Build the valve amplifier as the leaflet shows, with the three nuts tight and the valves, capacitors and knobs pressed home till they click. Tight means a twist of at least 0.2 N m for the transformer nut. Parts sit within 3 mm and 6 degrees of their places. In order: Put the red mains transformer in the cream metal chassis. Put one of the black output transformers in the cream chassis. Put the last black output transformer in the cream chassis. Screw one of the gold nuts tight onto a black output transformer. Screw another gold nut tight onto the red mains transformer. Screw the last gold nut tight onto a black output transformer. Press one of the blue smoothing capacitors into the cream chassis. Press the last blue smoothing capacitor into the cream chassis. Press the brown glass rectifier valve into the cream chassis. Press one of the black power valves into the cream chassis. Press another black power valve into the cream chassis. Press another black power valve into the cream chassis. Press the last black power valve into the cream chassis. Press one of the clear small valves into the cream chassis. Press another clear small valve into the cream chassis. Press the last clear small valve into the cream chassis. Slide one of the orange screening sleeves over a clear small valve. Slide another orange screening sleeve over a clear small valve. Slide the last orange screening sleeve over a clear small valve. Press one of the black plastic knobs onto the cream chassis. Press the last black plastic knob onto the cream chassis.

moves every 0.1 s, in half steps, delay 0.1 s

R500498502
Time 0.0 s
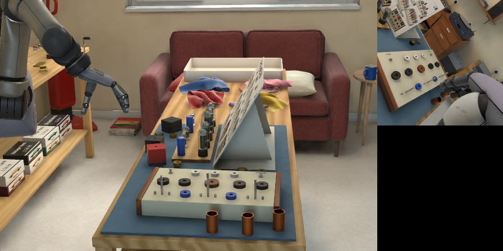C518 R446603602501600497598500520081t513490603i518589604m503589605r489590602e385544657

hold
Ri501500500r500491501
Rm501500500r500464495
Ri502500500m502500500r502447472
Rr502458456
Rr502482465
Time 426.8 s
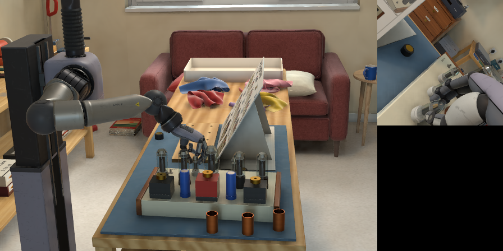C518 R500654640504600498599496488012t512528603i520553605m505553605r492536547e403612619

Rt500496500i500504500m500504500
Rt500492500i500507500m500506500r500499504
R499498503t501493501i500504501r500498505
Rr500498506
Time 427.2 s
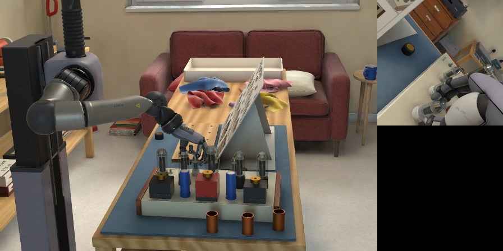C518 R500655640504600498599496488022t511523604i520558605m505558605r492536547e404612619

Rr500499505
Ri500501500
R501498502i500501500r500500502
R501492502
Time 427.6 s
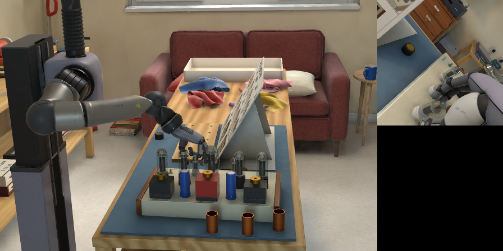C518 R500655640504600498599496488030t512518604i520560606m505561605r492534554e403612619

R500472500
R500446500
R500418500
R499400503
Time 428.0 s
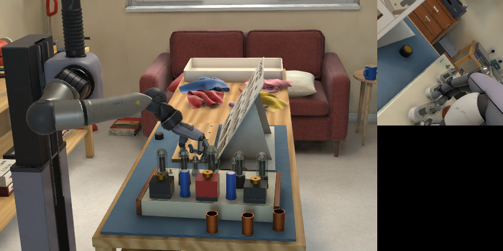C518 R500651640504600498599496488030t512518604i520561605m505561605r492534555e403611619

R497398503
R497408503
R497438503
R499468503
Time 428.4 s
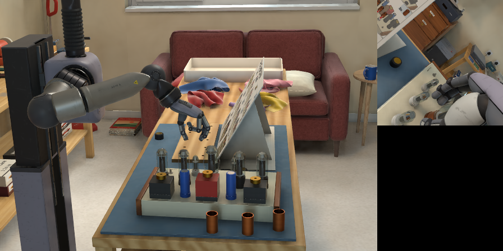C518 R500634640504600498599496488030t512518604i520561605m505561605r492534555e405607620

hold
hold
hold
B500497500
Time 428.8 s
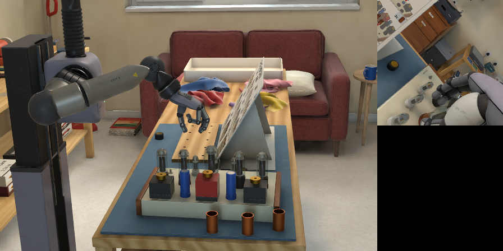C518 R500631640504600498599496488030t512518604i520561605m505561605r492534555e405605620

B500488500
B500476500
B500463500
B500452500
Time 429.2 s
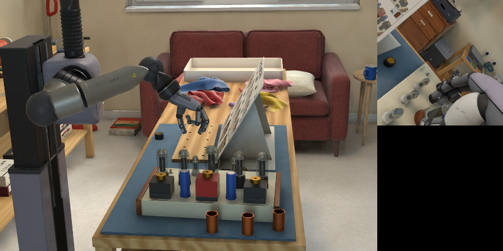C518 R499630635504600498599496488030t512518604i520561605m505561605r492534555e405605615

B500444500
B500438500
R500498500 B500434500
B501433500
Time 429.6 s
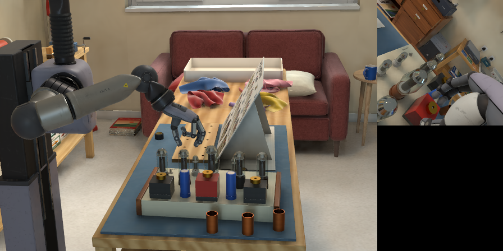C518 R496631610504600498599496488030t512518604i520561605m505561605r492534555e402605593

B501436500
B500440500
B500447500
B500457500
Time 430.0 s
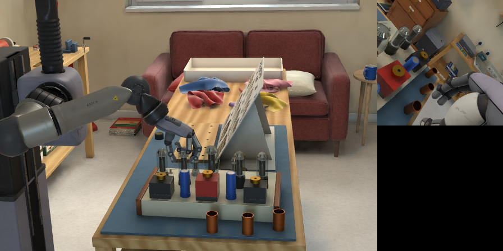C518 R493631583504600498599496488030t512518604i520561605m505561605r492534555e398605566

B500468500
B500481500
hold
hold
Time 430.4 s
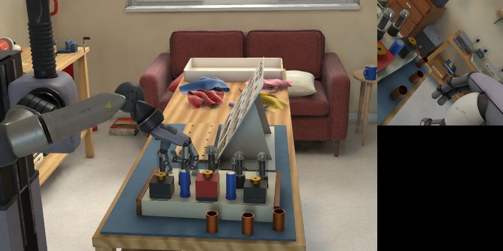C518 R491631571504600499599496488030t512518604i520561605m505561605r492534555e397605552

hold
hold
hold
hold
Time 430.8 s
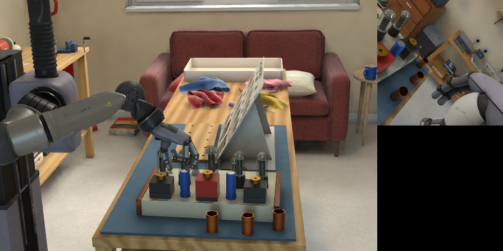C518 R491631572504600498599496488030t512518604i520561605m505561605r492534555e397605552

hold
R532502514t500498500i500502500m500502501
R565512523499500503500t500493500i500506500m500506501
R591540531497500505500i500506500m500506500
